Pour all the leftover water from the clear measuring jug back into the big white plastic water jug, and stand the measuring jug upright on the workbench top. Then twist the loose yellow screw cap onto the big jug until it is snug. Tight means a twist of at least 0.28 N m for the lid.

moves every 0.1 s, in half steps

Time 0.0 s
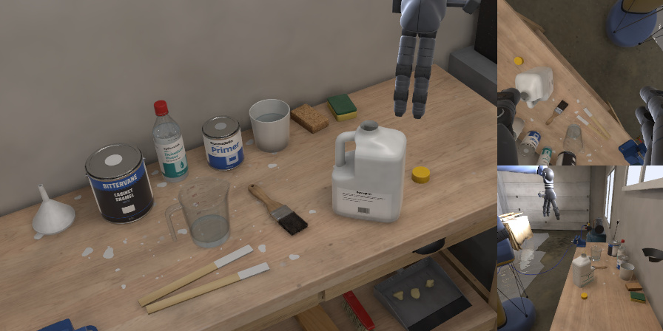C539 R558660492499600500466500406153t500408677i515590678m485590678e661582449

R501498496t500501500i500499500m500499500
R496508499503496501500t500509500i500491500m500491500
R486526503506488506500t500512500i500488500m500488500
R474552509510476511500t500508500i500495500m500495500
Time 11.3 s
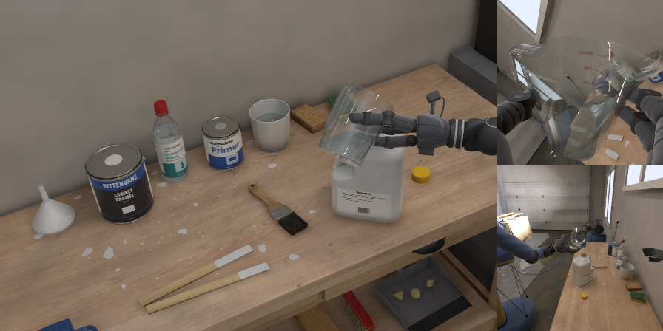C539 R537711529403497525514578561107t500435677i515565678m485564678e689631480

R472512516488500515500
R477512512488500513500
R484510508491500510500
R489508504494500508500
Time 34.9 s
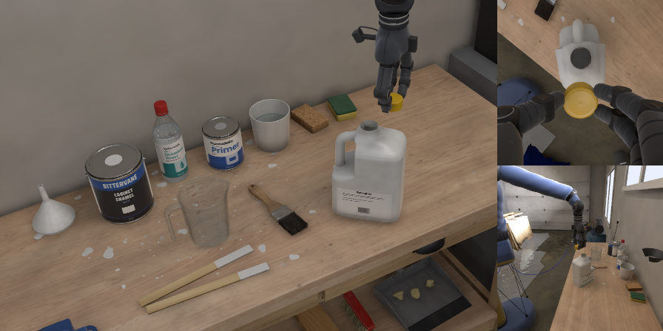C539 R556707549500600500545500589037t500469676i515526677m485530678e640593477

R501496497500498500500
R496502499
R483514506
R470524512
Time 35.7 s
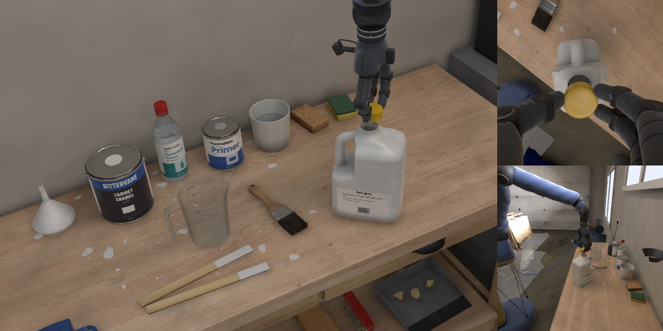C539 R546717554501600500545500589037t500469676i515526677m485530678e630598484

R492522501501498502500
R499512496
hold
hold
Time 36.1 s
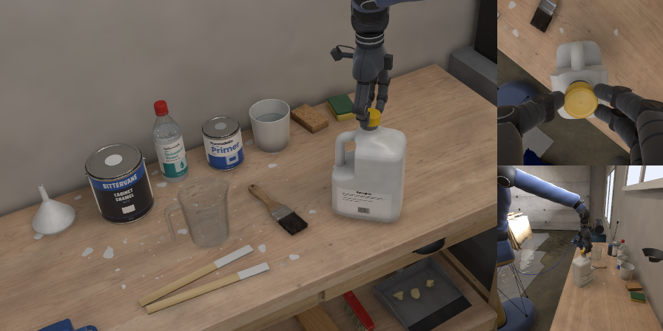C539 R545720555500600500544500590037t500469676i515526677m485530678e629600486

hold
hold
R501500497
R501504497
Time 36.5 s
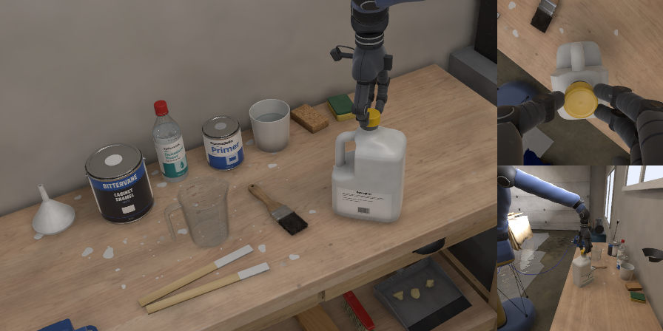C539 R544721555500600500544500590037t500469676i515526677m485530678e629600486

R501508497
R501508497
R501508497
R501506496
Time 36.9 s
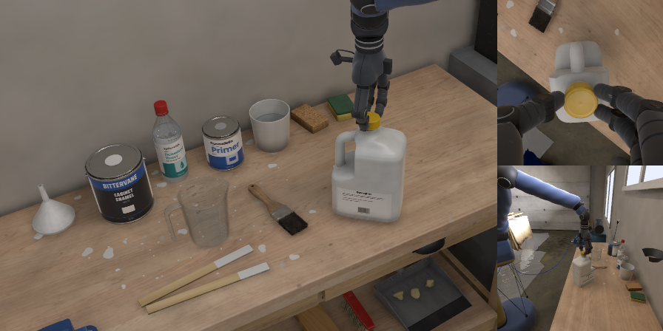C539 R544724555500600500544500590037t500469676i515526677m485530678e629601487

R502506495
R503508497
R501508497
R503496497
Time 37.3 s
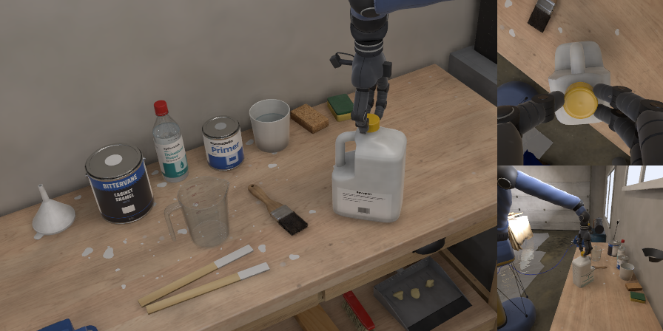C539 R544725554500600500544500590036t500469676i515526677m485529677e629602488

hold
hold
hold
hold
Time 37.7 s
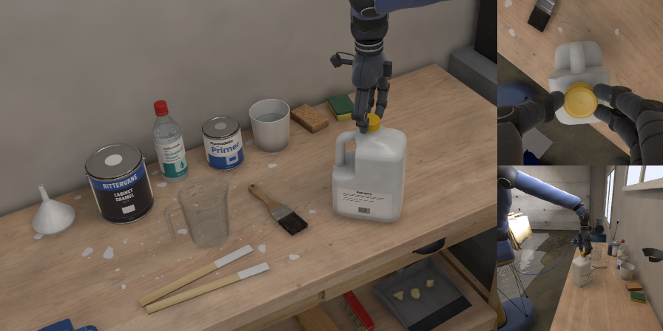C539 R545725555500600500544500590036t500469676i515526677m485529678e629601488

hold
R501502497500512500500
R501508497500526500500
R502512499498548501500
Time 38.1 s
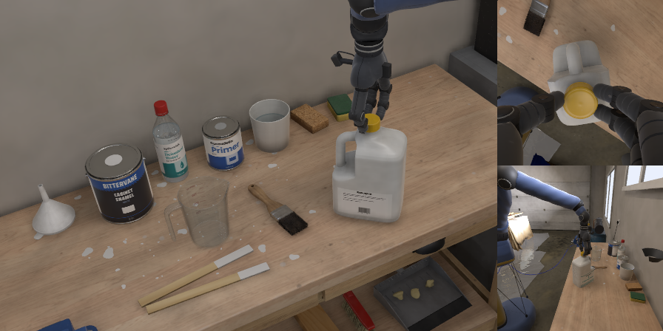C539 R545725555501600501556499583036t500469676i515526677m485529677e629602489

R504516499498570501500
R504516499500586500500
R504518499501596502500
R506518498499600503500
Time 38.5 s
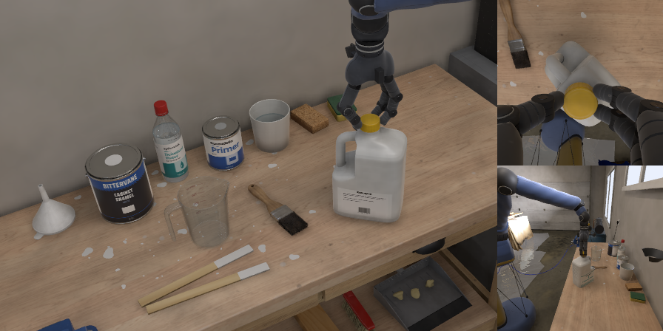C539 R545725555500600501595500531036t500469676i515525676m485529677e633609493

R505518496498602501500
R505518496500602500500
R504518494500600500500
R504518494500598500500
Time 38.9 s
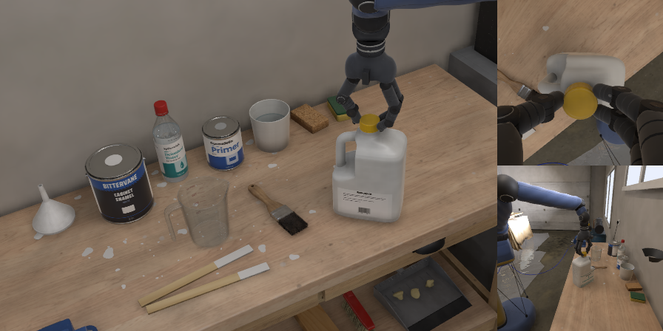C539 R545725555500600500590500456036t500469676i515525676m485529677e637616498

R504518494500598500500
R504518494500598500500
R502518493502598499500
R502518493502596499500
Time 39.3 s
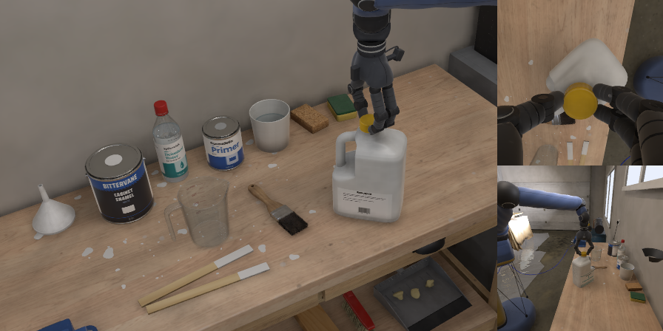C539 R546725555500600500537500407036t500469676i515525676m485529677e640623502

R502518493500592500500e506520511
R502518493502588499500e502510506
R501518491502586499500e504522511
R500518494502586499500e501516510
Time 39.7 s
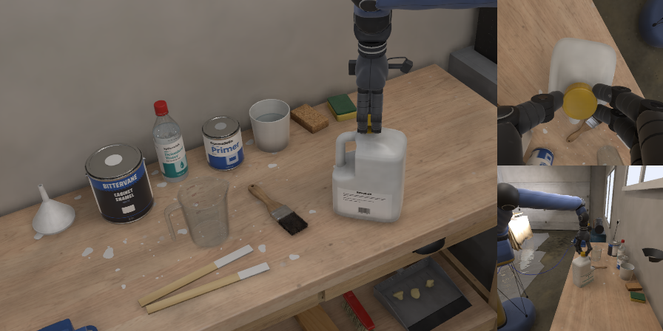C539 R546726554500600500472500404036t500468676i515525676m485528677e642625503

R501518496502586499500e495502504
R500518494500584500500e498512507
R500518494500584500500e501530516
R499518496501586497500e495514510
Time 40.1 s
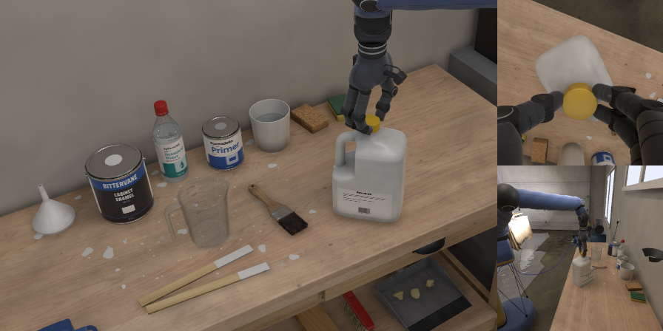C539 R546726554499600500420499440036t500468676i515525676m485528677e642626503

R499518496501584497500e481470488
R499516496499578498500e471442470
R499516496499568498500e469448473
R501516496500558500500e482478489
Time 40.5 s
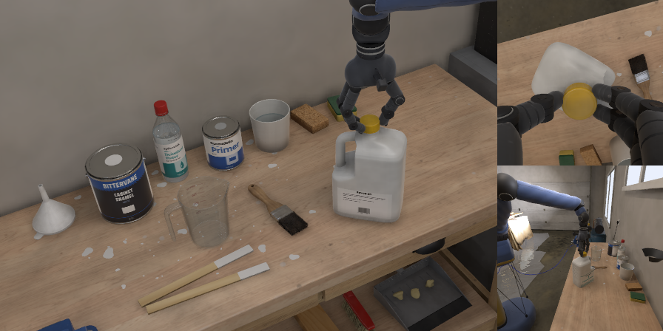C539 R545726553500600500400500492036t500468676i515524676m485528677e637615497

R501516497500548500500e496506506
R501516497500540500500
R501516497499536498500
R501516497499538498500e490506508
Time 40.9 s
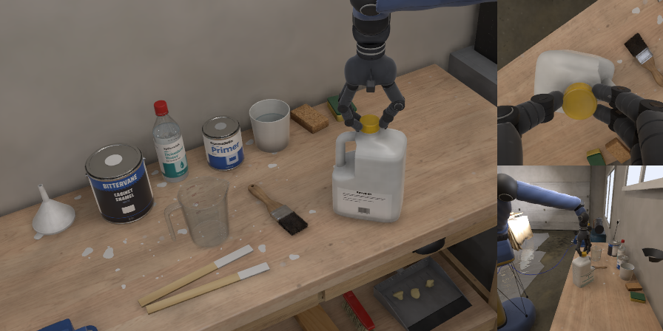C539 R545726554499600500402499521036t500468676i515524676m485528677e638616497

R501516496499538498500e485492499
R501516496499536498500e489502504
R501516497499528498500e495514510
R502498499500498500500e499504503
